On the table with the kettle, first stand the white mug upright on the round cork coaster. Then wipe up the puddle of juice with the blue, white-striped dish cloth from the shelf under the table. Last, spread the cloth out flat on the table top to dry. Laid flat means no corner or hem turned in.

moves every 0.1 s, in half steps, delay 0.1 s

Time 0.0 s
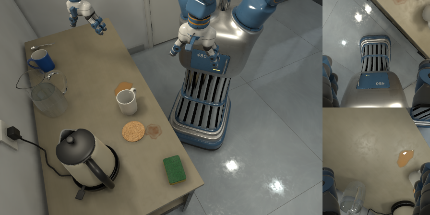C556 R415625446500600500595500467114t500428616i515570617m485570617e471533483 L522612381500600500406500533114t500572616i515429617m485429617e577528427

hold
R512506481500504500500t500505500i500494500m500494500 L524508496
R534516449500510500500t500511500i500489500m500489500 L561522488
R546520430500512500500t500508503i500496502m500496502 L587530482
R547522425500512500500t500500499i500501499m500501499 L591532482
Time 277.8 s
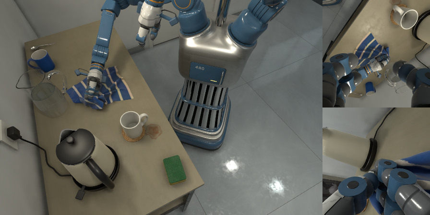C556 R414675392490524403465590526000t500498614i517507619m481507619e442629511 L482608401471595489471480406045t500535616i516466617m485467618e575557414

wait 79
Rt500505497
hold
hold
hold
hold
hold
hold
hold
hold
hold
R500506504
R501512510502500500500
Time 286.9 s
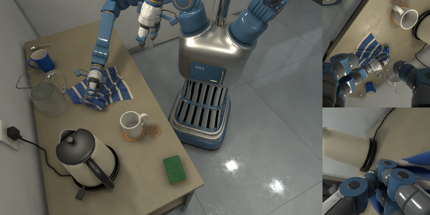C556 R414676391490524403465590526000t500498615i517507619m481507619e442629510 L482608401471595489471480406045t500535616i516466617m485467618e575557414

R501512516
R504506518502500500500
R504504518
R502504520502500500500
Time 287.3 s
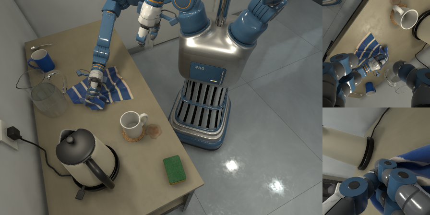C556 R414678394490525404465590527000t500498615i517507619m481507619e442629512 L482608401471595489471480406045t500535616i516466617m485467618e575557414

R502506520
R502504518502500500500
R502504518504500500500
R504506518
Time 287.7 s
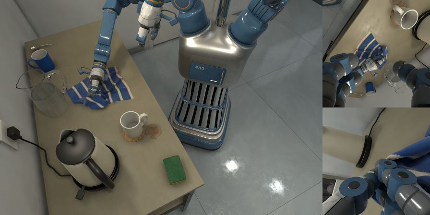C556 R415679398490526404465589528000t500498615i517507619m481507619e443628515 L482608401471595489471480406045t500535616i516466617m485467618e575557414

R503504512
hold
hold
hold
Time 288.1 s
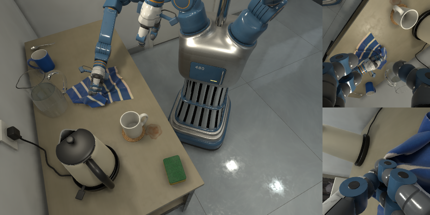C556 R415680401490528404465589529000t500498615i517507619m481507619e443627517 L482608401471595489471480406045t500535616i516466617m485467618e575557414

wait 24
R500496498499504486500t500506495i499495497m504495497
R500494498497508472500t500508494i499493496m504493496
R500494498497508468500
R500494498495508470500t500508494
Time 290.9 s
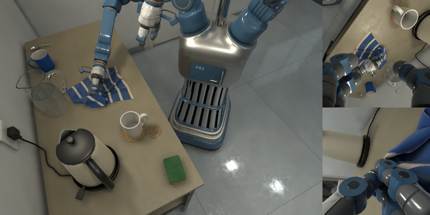C556 R415679401490528405476592530000t500499614i517506619m481507619e443626516 L482608401471595489471480406045t500535616i516466617m485467618e575557414

R500494498495510470500
R500494498497510468500
R500494498497508468500
R500494498497508470500
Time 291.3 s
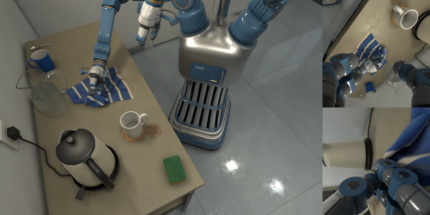C556 R415678400490528404501596528000t500499614i517506618m481506618e442623515 L482608401471595489471480406045t500535616i516466617m485467618e575557414

R500496498497508470500
R502496498495510470500
R500496498497510470500
R500496500497508468500
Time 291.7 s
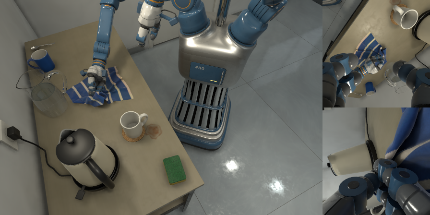C556 R415677399490528404525594524000t500499614i517506618m481506618e442620513 L482608401471595489471480406045t500535616i516466617m485467618e575557414

R502496500495508468500
R502498500497510470500
R502498500497510470500
R500496498497508472500
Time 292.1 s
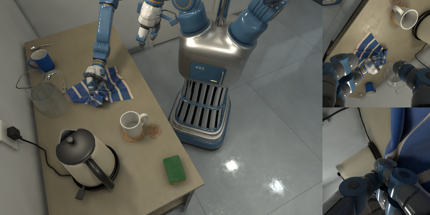C556 R415677399490528404549585520000t500499613i517506618m481506618e441618512 L482608401471595489471480406045t500535616i516466617m485467618e575557414

R500498498498504482500
R500498500
hold
hold
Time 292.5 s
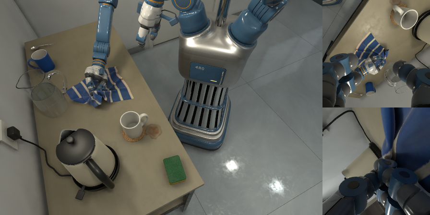C556 R415676399490528404561577517000t500500613i517506618m481506618e441616510 L482608401471595489471480406045t500535616i516466617m485467618e575557414

hold
hold
L494506497508488503500t500506500i500495500m500494500
L485514493519478508500t500512500i500489500m500488500
L483516489521474510500t500516500i500484500m500484500
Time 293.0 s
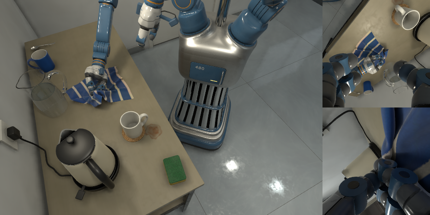C556 R415676399490528404561578517000t500500613i517506618m481506618e441616510 L481609401470595491477484404050t500537616i516464618m485465618e575558414

L485516491521472510500t500519500i500481500m500481500
L485516493521472512500t500519500i500481500m500481500
L485516493521474512500t500520500i500480499m500480499
L485516491521474510500t500517500i500482499m500482499
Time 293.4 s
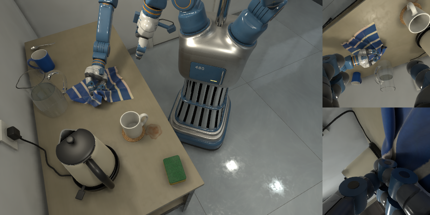C556 R415676399490528404561578517000t500500613i517506618m481506618e441616510 L477612399462593500499499400090t500557616i516445618m485445618e574560411

L485516491521474510500
L483516491521474512500
L485514493521474512500
L485514493521474510500
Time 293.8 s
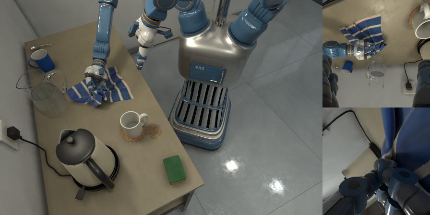C556 R415676399490528404561578517000t500500613i517506618m481506618e441616510 L474616396454589506518516403114t500571616i516429617m485429617e575563408

L485516491521474510500
L485516491521472510500
L485516493521472510500
L485516493521474512500
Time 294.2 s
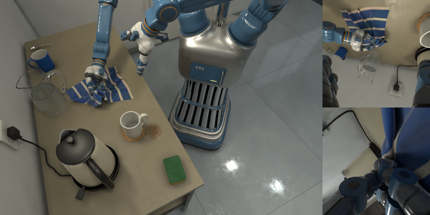C556 R415676399490528404561578517000t500500613i517506618m481506618e441616510 L470620395446583510536534413114t500572616i516429617m485429617e575565405

L485514491519474512500
L485514491519474510500
L483516493521474510500
L483516493521474510500
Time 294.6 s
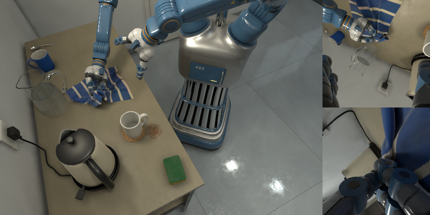C556 R415676399490528404561578517000t500500613i517506618m481506618e441616510 L467623393437577510549550429114t500571616i516429617m485429617e576567404

L485516493521474510500
L485516493521472512500
L485516491519472512500
L485516493519474510500
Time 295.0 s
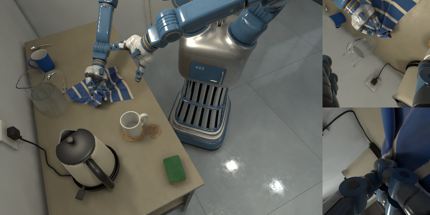C556 R415676399490528404561578517000t500500613i517506618m481506618e441616510 L463627391428569508557565450114t500571616i516429617m485429617e575569402

L485514493521474510500
L485516493521474510500
L485516493521474512500
L485516493521474512500
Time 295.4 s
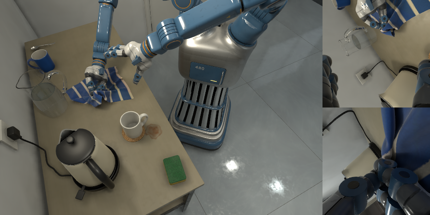C556 R415676399490528404561578517000t500500613i517506618m481506618e441616510 L460631389422562503559576473114t500571616i516429617m485429617e574570402

L485514493521474510500
L486512495519472510500
L488512495519472510500
L490510497521474510500
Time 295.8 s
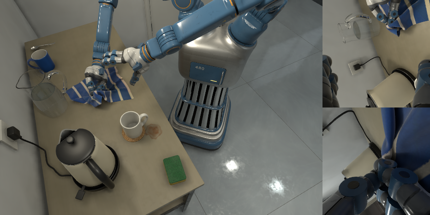C556 R415676399490528404561578517000t500500613i517506618m481506618e441616510 L456634388417555496556583498114t500571616i516429617m485429617e571571403

L492510497521474510500
L490510497521474510500
L488512497519474510500
L481518494517476511500
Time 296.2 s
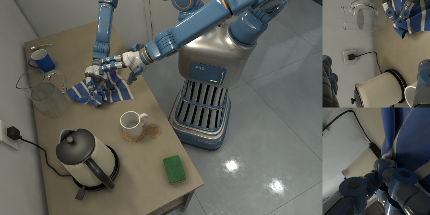C556 R415676399490528404561578517000t500500613i517506618m481506618e441616510 L454637387414550487547585523114t500571616i516429617m485429617e568571404

L473526492515482507500
L457540490508490503500
L441552491
L437558492
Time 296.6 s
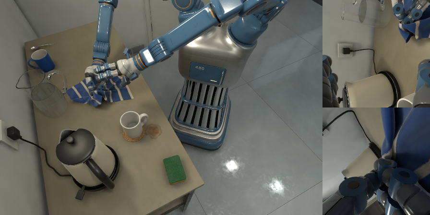C556 R415676399490528404561578517000t500500613i517506618m481506618e441616510 L446644385414548482539585536114t500571616i516429617m485429617e560577405

L441556493
L453546496
L466532499
L482514500
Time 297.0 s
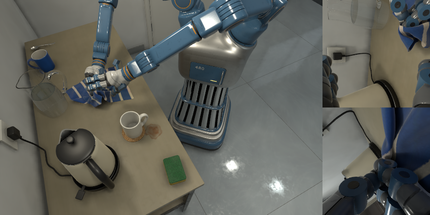C556 R415676399490528405561578517000t500500613i517506618m481506618e441616510 L434656383414548482540585535114t500571616i516429617m485429617e549592407

hold
hold
hold
L500500500
L496504500
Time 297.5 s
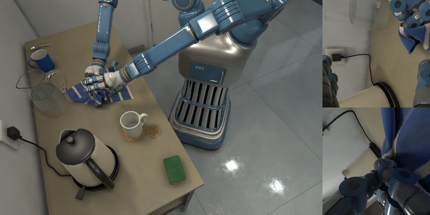C556 R415676399490528404561578517000t500500613i517506618m481506618e441616510 L433657383414548482539585535114t500571616i516429617m485429617e547595407

L486508501498498502500
L478512500
L474514500498500502500
L476512500498500504500
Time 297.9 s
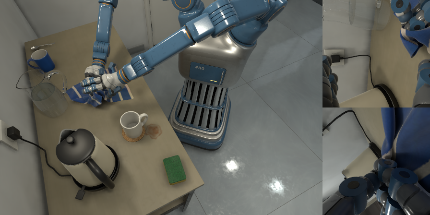C556 R415676399490528404561578517000t500500613i517506618m481506618e441616510 L429659383414546481538586535114t500571616i516429617m485429617e544598409

L478514500500498504500
L478514500
L476514500498498502500
L476512502
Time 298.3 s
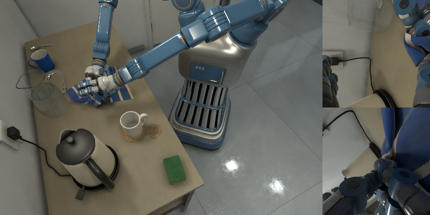C556 R415676399490528404561578517000t500500613i517506618m481506618e441616510 L424662383413544480536587535114t500571616i516429617m485429617e540605411

L478514502
L478514502
L476514502
L478512500
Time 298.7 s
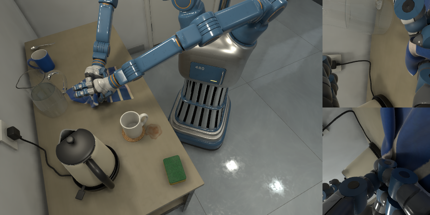C556 R415676399490528404561578517000t500500613i517506618m481506618e441616510 L418665383413544479536587534114t500571616i516429617m485429617e536613416

L482512502
L490508501
L496502500
hold
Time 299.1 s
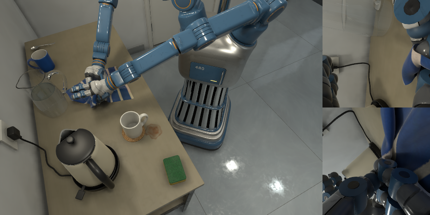C556 R415676399490528404561578517000t500500613i517506618m481506618e441616510 L415668383413544479536587534114t500571616i516429617m485429617e532622421

L500498502
hold
hold
hold
L502504502503500506500
